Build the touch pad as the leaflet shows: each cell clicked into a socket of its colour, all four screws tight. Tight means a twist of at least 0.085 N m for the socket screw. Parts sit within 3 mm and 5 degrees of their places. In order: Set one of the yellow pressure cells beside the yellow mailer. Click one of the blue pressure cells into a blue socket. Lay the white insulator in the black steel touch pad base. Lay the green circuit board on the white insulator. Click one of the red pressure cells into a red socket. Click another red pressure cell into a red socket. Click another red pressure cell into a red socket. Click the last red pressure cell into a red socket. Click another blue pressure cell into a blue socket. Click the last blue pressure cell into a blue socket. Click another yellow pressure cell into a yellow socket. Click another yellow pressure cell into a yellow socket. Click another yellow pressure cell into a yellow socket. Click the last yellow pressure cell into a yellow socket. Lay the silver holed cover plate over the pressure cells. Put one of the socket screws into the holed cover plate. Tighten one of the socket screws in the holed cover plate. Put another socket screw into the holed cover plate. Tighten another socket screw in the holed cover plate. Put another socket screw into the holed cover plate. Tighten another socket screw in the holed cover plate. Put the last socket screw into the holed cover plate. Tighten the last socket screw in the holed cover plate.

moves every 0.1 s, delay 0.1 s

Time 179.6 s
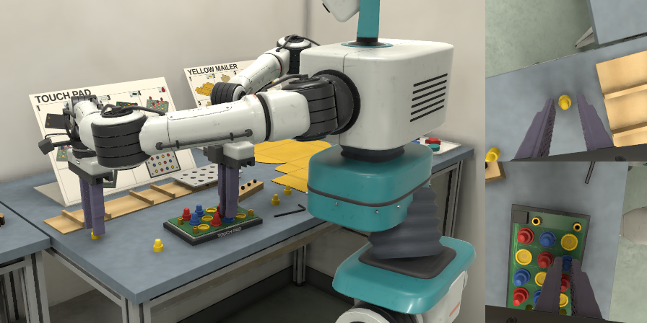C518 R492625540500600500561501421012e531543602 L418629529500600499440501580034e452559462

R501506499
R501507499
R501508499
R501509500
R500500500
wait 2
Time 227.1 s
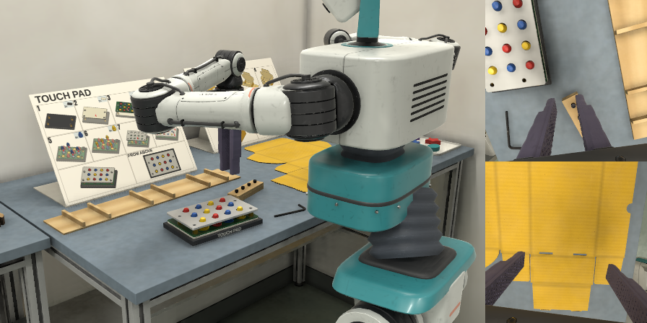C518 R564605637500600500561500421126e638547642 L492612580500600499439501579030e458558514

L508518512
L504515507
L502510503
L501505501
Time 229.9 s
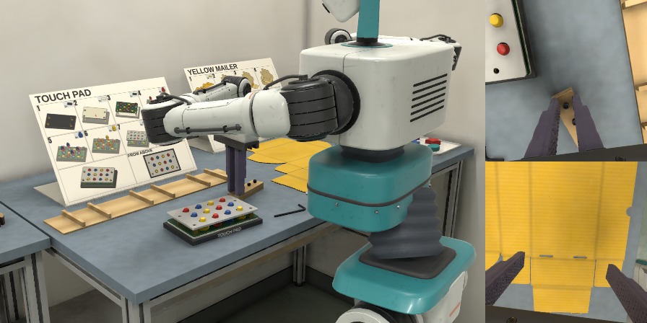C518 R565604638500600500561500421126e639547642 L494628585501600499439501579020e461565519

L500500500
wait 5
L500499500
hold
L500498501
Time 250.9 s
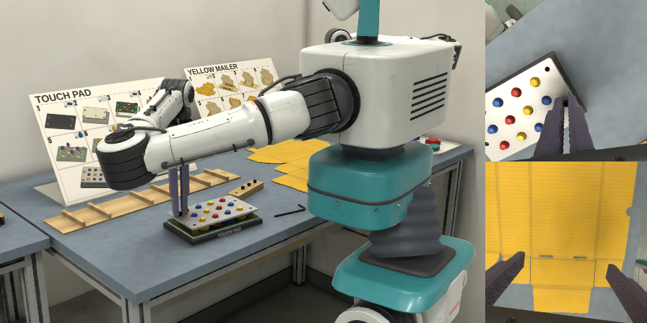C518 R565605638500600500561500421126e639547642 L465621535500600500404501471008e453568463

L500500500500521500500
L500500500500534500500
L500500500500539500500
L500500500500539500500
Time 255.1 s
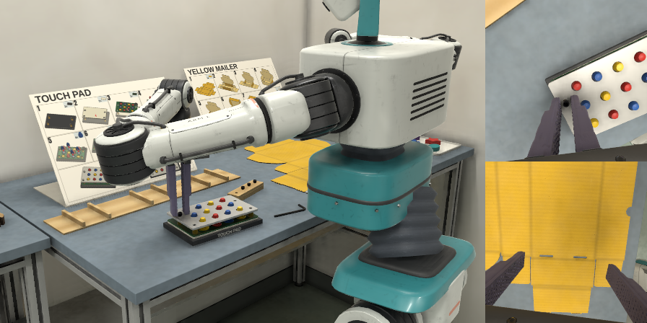C518 R565605638500600500561500421126e639547642 L464622537500600500590500544016e453565462

L500500500500469500500
L500500500500470500500
L500500501500470500500
L500500501500470500500
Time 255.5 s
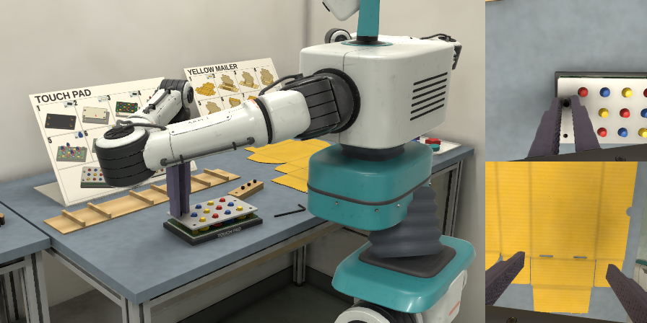C518 R565605638500600500561500421126e639547642 L464622537500600500560500580016e453566462

L500500500500470500500
L500500500500469500500
L500500500500469500500
L500500500500470500500
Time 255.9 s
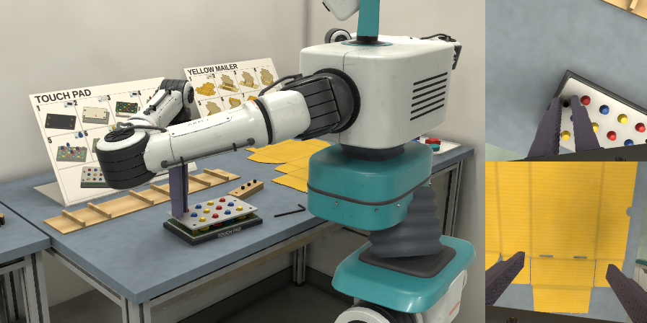C518 R565604638500600500561500421126e639547642 L464622536500600500518500598016e453567462

L500500500500470500500
L500500500500470500500
L500500500500470500500
L500500500500470500500
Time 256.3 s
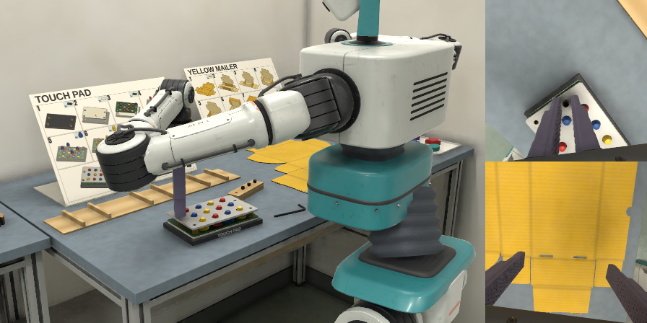C518 R565605638500600500561500421126e639547642 L464622536500600500472500596016e454568462

L500500500500469500500
L500500500500469500500
L500500500500470500500
L500500500500470499500
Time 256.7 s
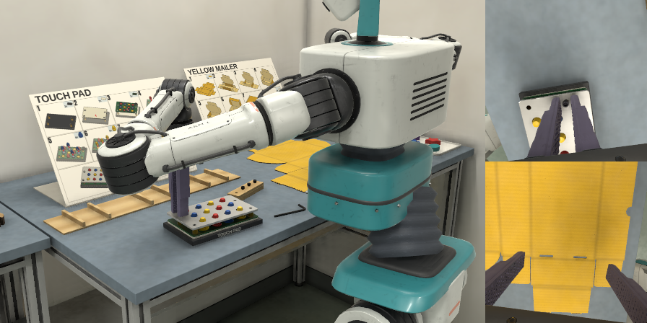C518 R565605638500600500561500421126e639547642 L464622535500600500432500573016e454570463

L500500500500470499500
L500500499500470500500
L501500499500469500500
L501500500500469500500
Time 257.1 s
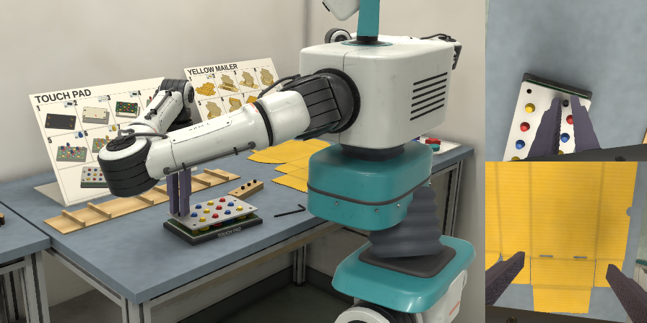C518 R565605638500600500561500421126e639547642 L464622535500600500406500535016e454571463

L500500501500470500500
L499500500500470500500
L499500500500470500500
L500500500500474500500
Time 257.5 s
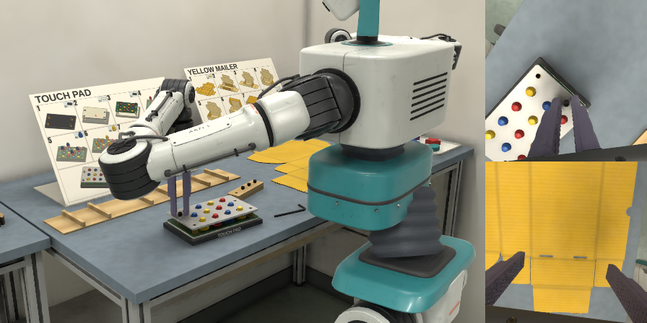C518 R565605638500600500561500421126e639547642 L465621535500600501401500489016e454572463

L500500500500486500500
hold
hold
hold
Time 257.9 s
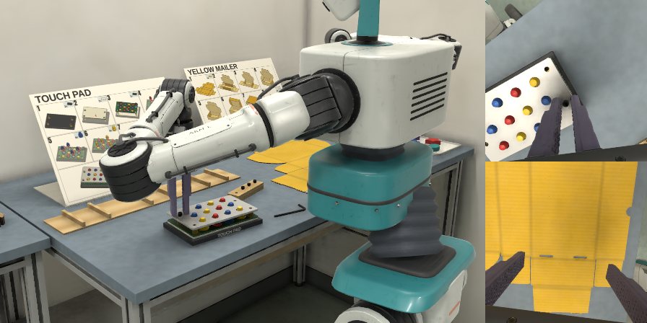C518 R565605638500600500561500421126e639547642 L465621535500600501404500471016e454572463

hold
L501500500
hold
hold
L500500500500500500496
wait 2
L500500500500500500497
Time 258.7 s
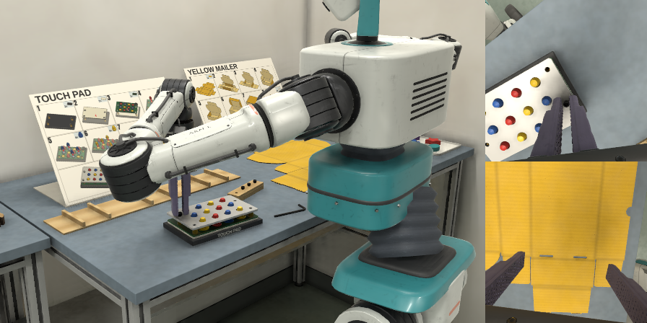C518 R565605638500600500561500421126e639547642 L465621535500600501404500471012e454572464

hold
L500500500500500499497
hold
hold
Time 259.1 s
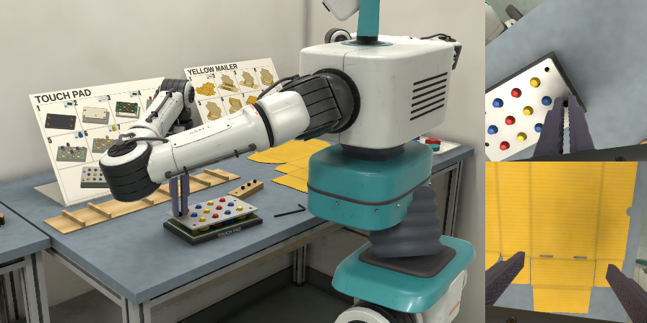C518 R565605638500600500561500421126e639547642 L465621535501600501404501471008e454572463

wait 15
L500500500500506500500
L500500500500522501500
L500500500500534501500
L500500500500538500500
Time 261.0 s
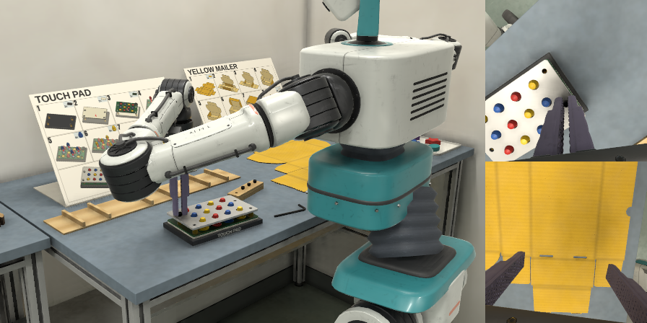C518 R565605638500600500561500421126e639547642 L465621535500600500400500493008e454572463

L500500500500539500500
L500500500500540500500
L500500500500540500500
L500500500500539500500
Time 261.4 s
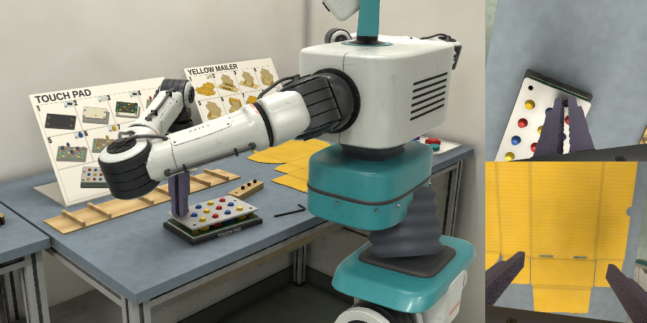C518 R565605638500600500561500421126e639547642 L464622535500600500410500544008e454571463

L500500500500539501500
L500500500500539501500
L500500500500539500500
L500500500500539500500
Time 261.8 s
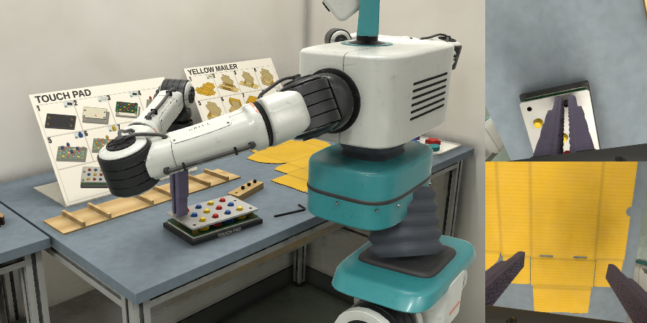C518 R565605638500600500561500421126e639547642 L464622535500600500457500590008e454570462

L500500500500539500500
L500500500500539500500
L500500500500539500500
L500500500500539500500
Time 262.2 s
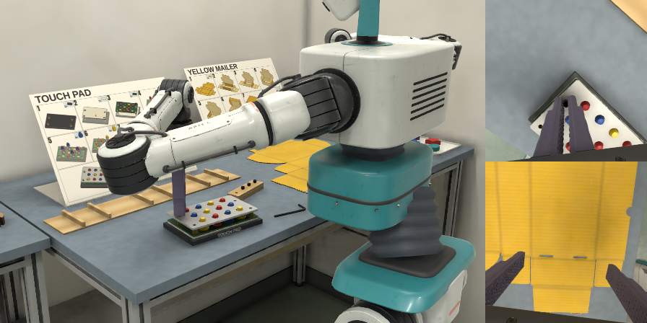C518 R565605638500600500561500421126e639547642 L464622536500600500507500600008e454569462

L500500500500539500500
L500500500500540500500
L500500500500540500500
L500500500500539500500
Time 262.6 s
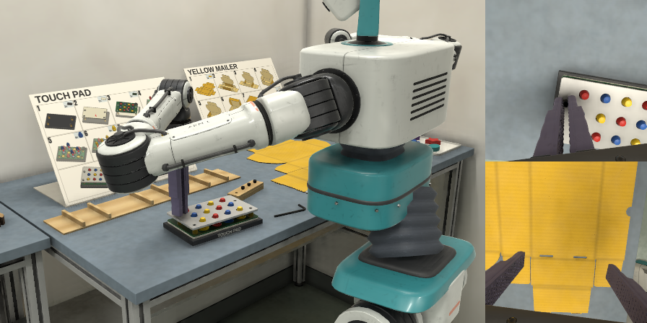C518 R565605638500600500561500421126e639547642 L464622537500600500563500578008e454568462

L500500500500539500500
L500500500500533500500
L500500500500518500500
hold
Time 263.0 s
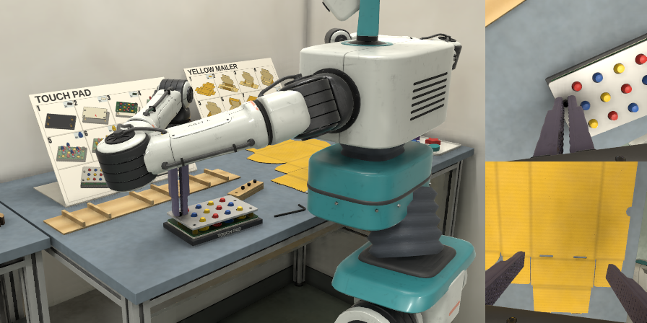C518 R565605638500600500561500421126e639547642 L465622537500600500596500530008e453568463

hold
L500500500500500500508
hold
hold
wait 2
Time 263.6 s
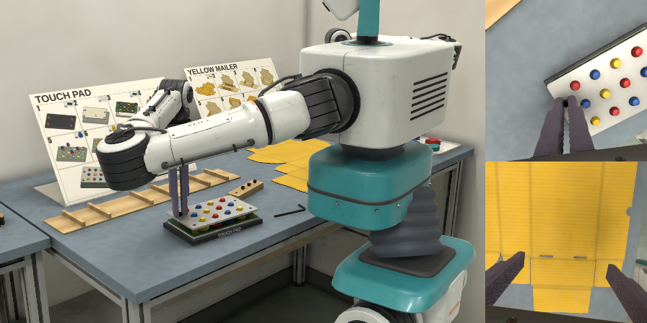C518 R565605638500600500561500421126e639547642 L465622537500600500596500528016e453568463

hold
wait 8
L500500500500495500500
L500500500500483500500
L500500500500474500500
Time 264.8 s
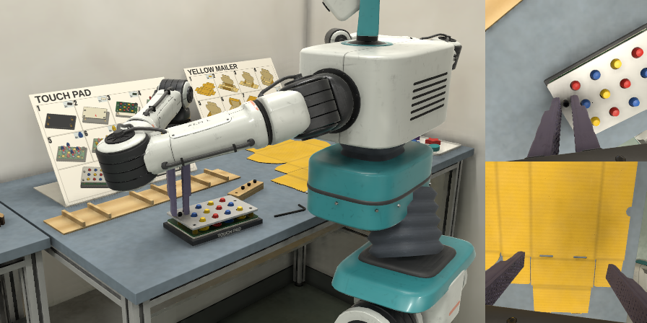C518 R565605638500600500561500421126e639547642 L464622537500600500594500534016e453568462

L500500500500470500500
L500500500500469500500
L500500500500470500500
L500500500500470500500
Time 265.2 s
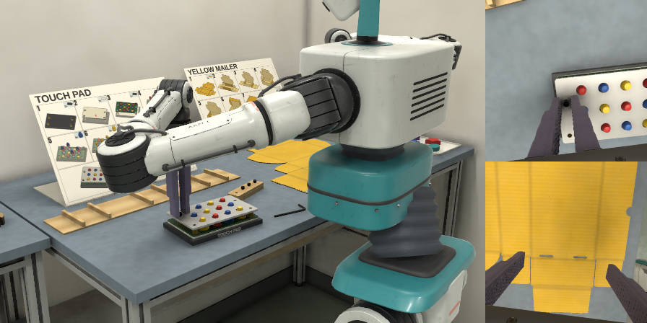C518 R565605638500600500561500421126e639547642 L464622537500600500573500568016e454569462

L500500500500470500500
L500500500500470500500
L500500501500469500500
L500500500500469500500
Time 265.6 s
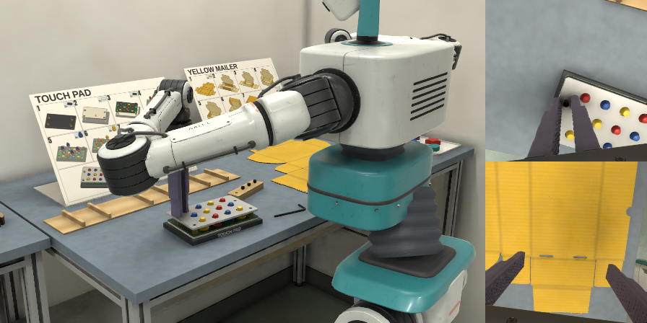C518 R565605638500600500561500421126e639547642 L464622536500600500536500593016e454570462

L500500500500470500500
L500500500500470500500
L500500500500470500500
L500500500500470500500
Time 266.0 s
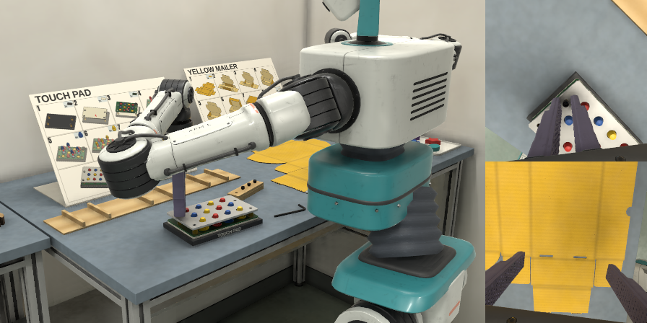C518 R565605638500600500561500421126e639547642 L464622536500600500484500599016e454571463

L500500500500470500500
L500500500500469500500
L500500500500469500500
L501500500500470500500
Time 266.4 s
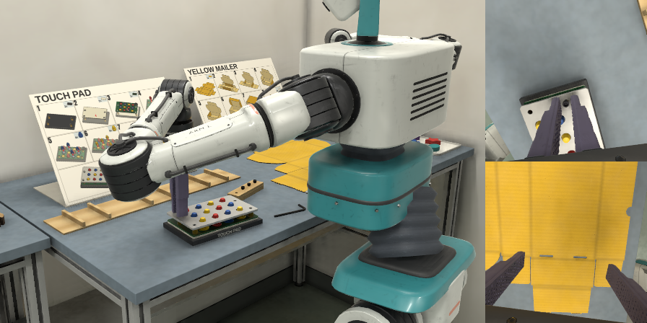C518 R565605638500600500561500421126e639547642 L464622535500600501446500584016e454572463

L501500500500470499500
L500500500500470499500
L499500500500470500500
L500500500500469500500
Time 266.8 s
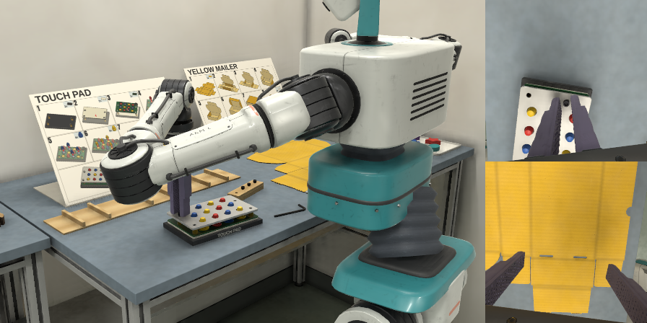C518 R565605638500600500561500421126e639547642 L464622535500600501411500546016e455574463

L500500500500469500500
L500500500499470500500
L500500500499470500500
L500500500500470500500
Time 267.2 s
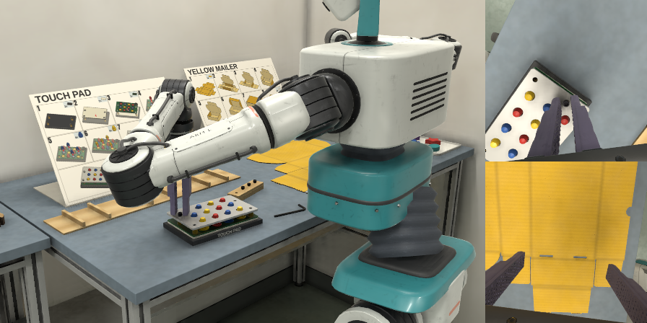C518 R565605638500600500561500421126e639547642 L465622535500600500400500501016e455575464

L500500499500475500500
L500500499500486500500
hold
hold
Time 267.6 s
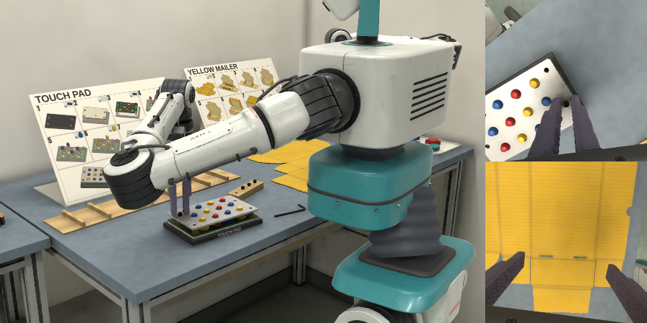C518 R565605638500600500561500421126e639547642 L465622535500600500404500472016e455576464

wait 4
L500500501500500500496
hold
hold
hold
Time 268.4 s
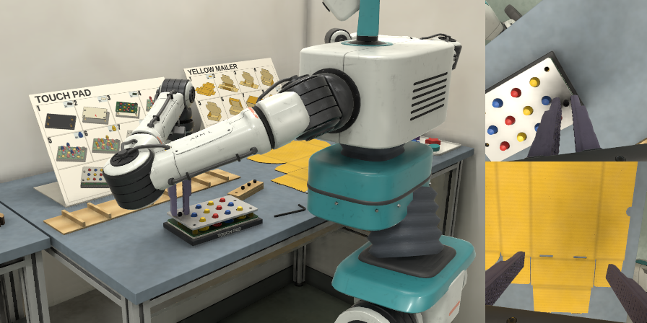C518 R565605638500600500561500421126e639547642 L465622535500600500404500472016e455576465

L500500500500500500497
hold
L500500500500500500497
hold
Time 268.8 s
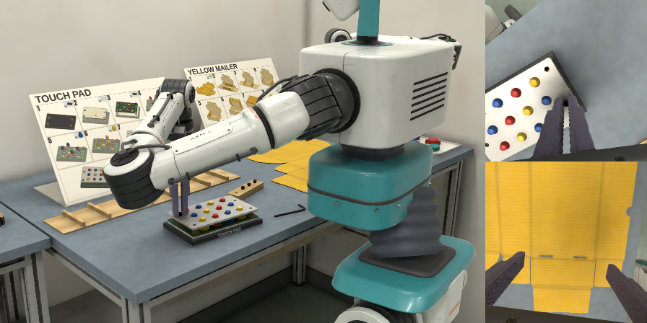C518 R565605638500600500561500421126e639547642 L465622535500600500404500472008e455576465

hold
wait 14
L500500500500506500500
L500500500500520500500
L500500500500531500500
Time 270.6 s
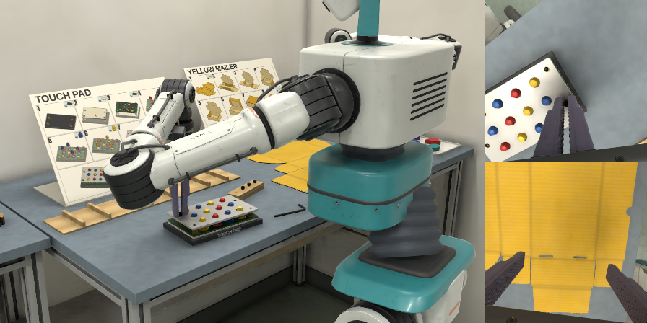C518 R565605638500600500561500421126e639547642 L465622535500600500402500479008e455576464

L500500499500535500500
L500500499500535500500
L500500499500535500500
L500500500500536500500
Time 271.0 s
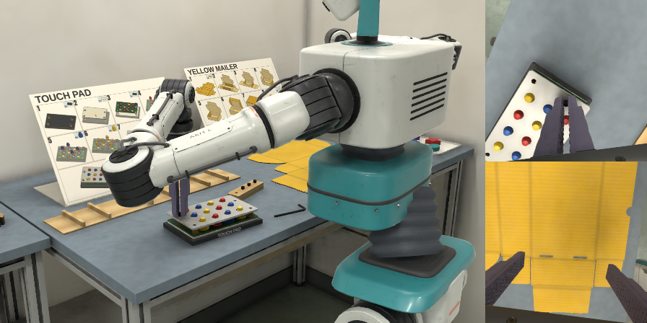C518 R565605638500600500561500421126e639547642 L464622535500600501405500531008e455574463

L500500500500536500500
L500500500500535500500
L500500500500530500500
L500500500500516500500
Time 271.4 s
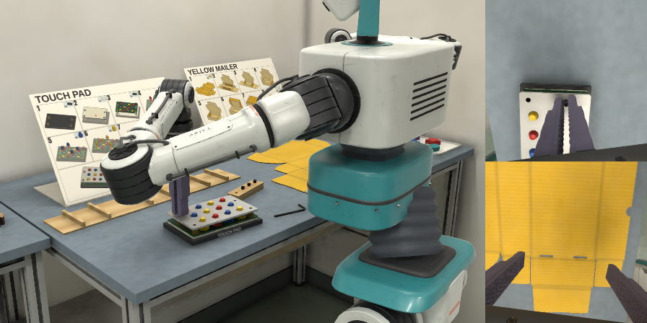C518 R565605638500600500561500421126e639547642 L464622535501600500434500575008e455573463

hold
hold
L500500500500500500508
hold
hold
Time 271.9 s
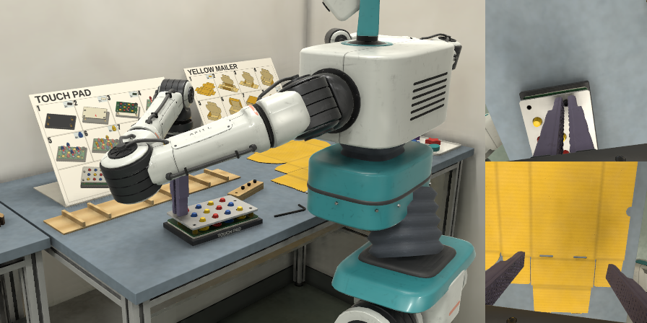C518 R565605638500600500561500421126e639547642 L464622535501600500441500581008e455573463

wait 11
L500500500500500500496
hold
hold
L500500500500500500496
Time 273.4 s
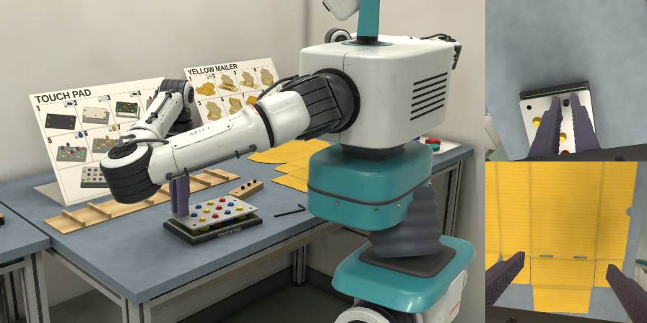C518 R565605638500600500561500421126e639547642 L464622535501600500441500581012e455573463

L500500500500500500497
hold
L500500500500500500497
L500501500
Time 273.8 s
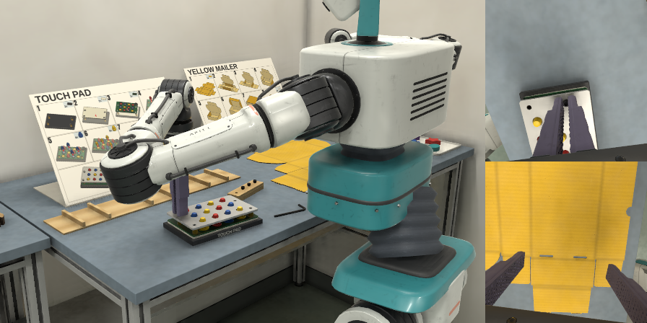C518 R565605638500600500561500421126e639547642 L464622535501600500441500581008e455573463

hold
L500502500
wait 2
L500501500500504500500
L500501500500514500500
L500501500500526500500
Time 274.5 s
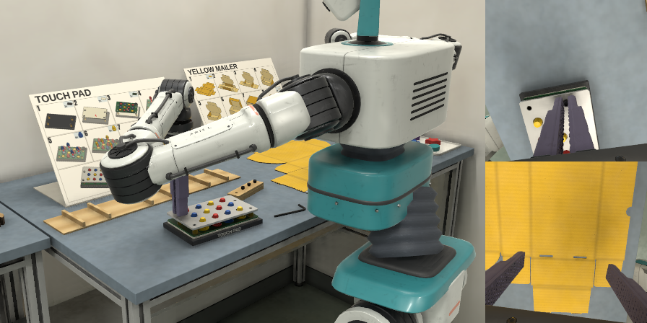C518 R565605638500600500561500421126e639547642 L464622535501600500449500586008e455573463

L500501500500537501500
L500502500500545501500
L500501500500547500500
L500501500500547500500
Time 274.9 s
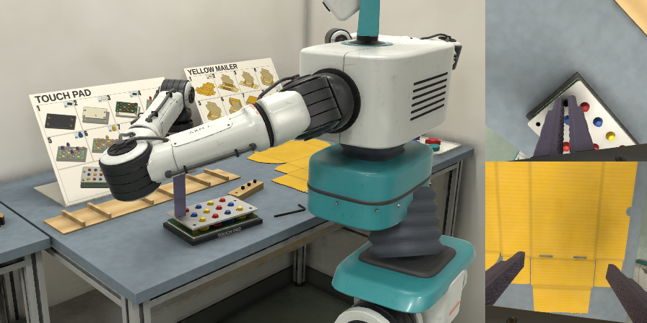C518 R565605638500600500561500421126e639547642 L464622536500600500509500600008e454572463

L500501500500548501500
L500501501500548501500
L500501501500547500500
L500501501500543500500
